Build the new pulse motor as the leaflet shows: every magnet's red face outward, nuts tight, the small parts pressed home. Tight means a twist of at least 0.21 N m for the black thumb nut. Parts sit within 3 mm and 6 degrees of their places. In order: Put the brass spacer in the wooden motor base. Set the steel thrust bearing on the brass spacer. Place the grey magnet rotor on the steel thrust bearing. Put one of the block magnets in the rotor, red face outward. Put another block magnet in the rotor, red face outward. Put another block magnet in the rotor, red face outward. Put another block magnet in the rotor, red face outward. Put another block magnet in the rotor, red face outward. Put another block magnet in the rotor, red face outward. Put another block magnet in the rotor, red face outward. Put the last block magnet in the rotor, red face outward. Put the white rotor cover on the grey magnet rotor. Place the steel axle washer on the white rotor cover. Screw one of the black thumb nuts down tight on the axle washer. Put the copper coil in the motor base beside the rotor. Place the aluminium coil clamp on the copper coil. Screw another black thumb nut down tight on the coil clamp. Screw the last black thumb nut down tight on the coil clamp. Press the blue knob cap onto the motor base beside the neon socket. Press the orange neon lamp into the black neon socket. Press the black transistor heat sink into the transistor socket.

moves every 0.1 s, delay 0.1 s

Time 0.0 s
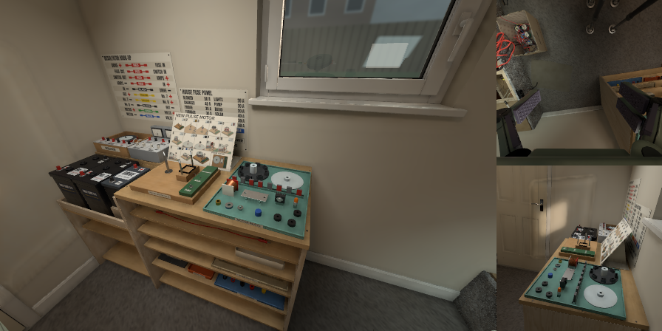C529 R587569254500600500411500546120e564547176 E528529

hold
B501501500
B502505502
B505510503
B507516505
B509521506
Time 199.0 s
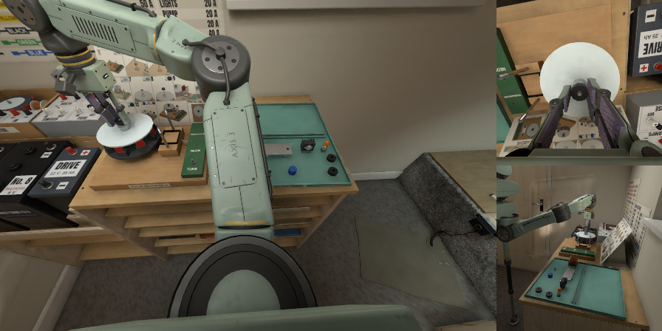C552 R406576353500600499401500513027e490534325 E497552

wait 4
R501500501500502500514
R501500501500502500512
hold
hold
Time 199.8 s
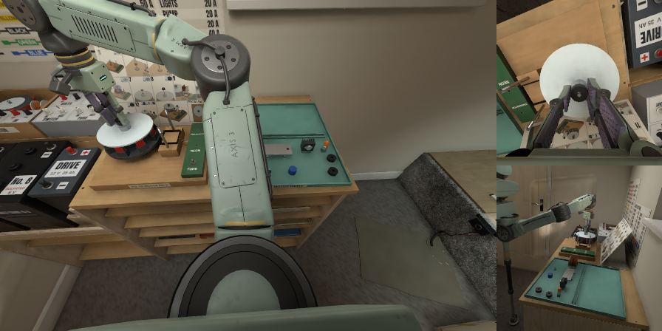C552 R406576353500600499403500525027e490534325 E497552

hold
hold
hold
hold
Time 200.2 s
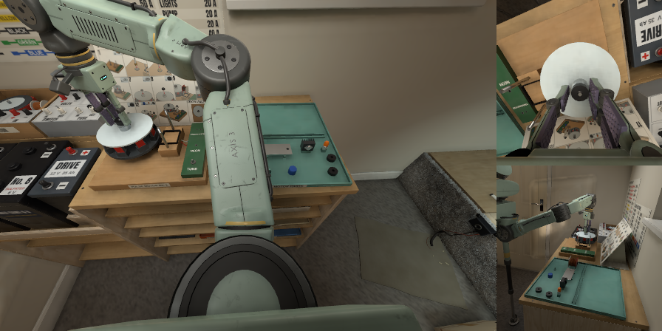C552 R406576353500600499404500526038e490534325 E497552

hold
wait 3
R500501499
hold
hold
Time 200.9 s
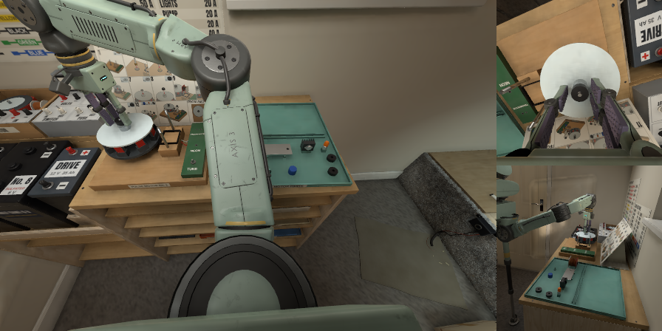C552 R406576353500600499404500527039e490534325 E497552

hold
R500493501
R502485501500501500525
R509478500500503500500
R518477500500507500500e511495499
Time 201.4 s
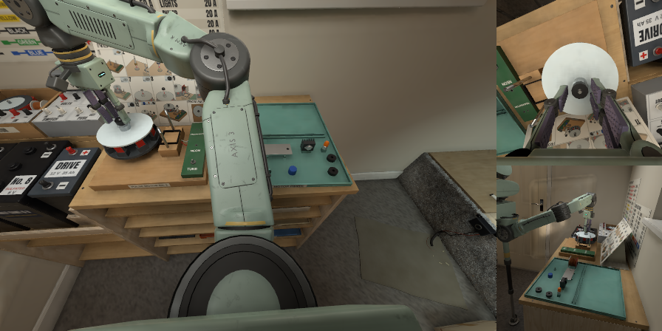C552 R406573353500600499404500527039e490533325 E497552

R532488500500513499500
R545502500500519499500
R556507500499522500500
R562507501499523500500e559507497
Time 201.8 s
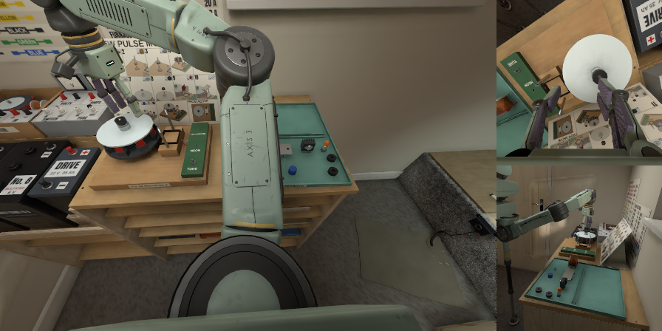C552 R420568353500600500411500545064e502531324 E497552

R563507501499524500500e558509493
R564509500499525499500
R563513498499525499500
R563518497499525499500
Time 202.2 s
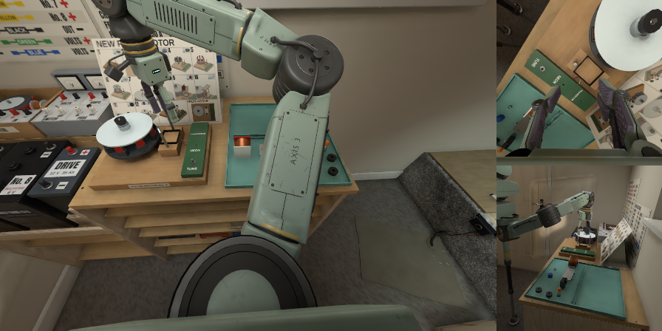C552 R447571353500600500432500573064e528533321 E497552

R562522498499525499500e553505473
R560523499500525499500e548505470
R557523498500523499500e543507470
R552521498499521500500e537508471
